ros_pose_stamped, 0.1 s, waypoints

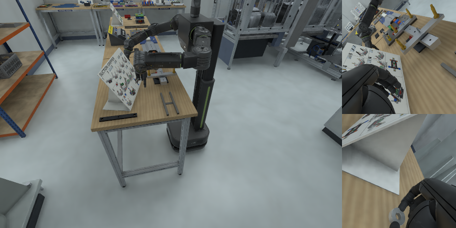R 572 -170 938, 0 1 -100, 63 78 1, 10, tips 14 23 91, 15 54 92, 5 38 54, -8 35 49, -18 34 44. L 469 356 1091, 0 0 -100, 1 100 0, 64, tips 12 -1 105, 17 -77 105, 4 -77 105, -11 -78 102, -23 -79 90. Base. Camera 523 1197 1595, -19 -71 -67, -97 24 2
right_pose: {position: {x: 0.5722, y: -0.1696, z: 0.9383}, orientation: {x: 0.334, y: 0.942, z: 0.003, w: 0.001}}
right_gripper: {position: 0.0100}
right_thumb: {thumb_x: 0.0144, thumb_y: 0.0230, thumb_z: 0.0907}
right_index: {index_x: 0.0146, index_y: 0.0536, index_z: 0.0919}
right_middle: {middle_x: 0.0052, middle_y: 0.0377, middle_z: 0.0541}
right_ring: {ring_x: -0.0081, ring_y: 0.0345, ring_z: 0.0486}
right_little: {little_x: -0.0179, little_y: 0.0338, little_z: 0.0444}
left_pose: {position: {x: 0.4686, y: 0.3562, z: 1.0914}, orientation: {x: 0.005, y: 1.000, z: 0.001, w: 0.002}}
left_gripper: {position: 0.0641}
left_thumb: {thumb_x: 0.0125, thumb_y: -0.0006, thumb_z: 0.1046}
left_index: {index_x: 0.0171, index_y: -0.0775, index_z: 0.1052}
left_middle: {middle_x: 0.0039, middle_y: -0.0769, middle_z: 0.1055}
left_ring: {ring_x: -0.0109, ring_y: -0.0777, ring_z: 0.1020}
left_little: {little_x: -0.0233, little_y: -0.0791, little_z: 0.0902}
base: {forward: 0.0000, left: 0.0000, turn_left: 0.000}

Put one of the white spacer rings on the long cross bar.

right_pose: {position: {x: 0.5431, y: -0.1624, z: 1.0083}, orientation: {x: 0.282, y: 0.960, z: 0.002, w: 0.001}}
right_gripper: {position: 0.0000}
right_thumb: {thumb_x: 0.0143, thumb_y: 0.0243, thumb_z: 0.0889}
right_index: {index_x: 0.0150, index_y: 0.0489, index_z: 0.0901}
right_middle: {middle_x: 0.0052, middle_y: 0.0377, middle_z: 0.0540}
right_ring: {ring_x: -0.0082, ring_y: 0.0347, ring_z: 0.0483}
right_little: {little_x: -0.0177, little_y: 0.0338, little_z: 0.0444}
left_pose: {position: {x: 0.4678, y: 0.3560, z: 1.0913}, orientation: {x: 0.005, y: 1.000, z: 0.001, w: 0.002}}
left_thumb: {thumb_x: 0.0126, thumb_y: -0.0006, thumb_z: 0.1046}
left_index: {index_x: 0.0171, index_y: -0.0777, index_z: 0.1052}
left_middle: {middle_x: 0.0039, middle_y: -0.0771, middle_z: 0.1055}
left_ring: {ring_x: -0.0109, ring_y: -0.0778, ring_z: 0.1020}
left_little: {little_x: -0.0235, little_y: -0.0785, little_z: 0.0908}
base: {forward: 0.0009, left: -0.0005, turn_left: 0.000}
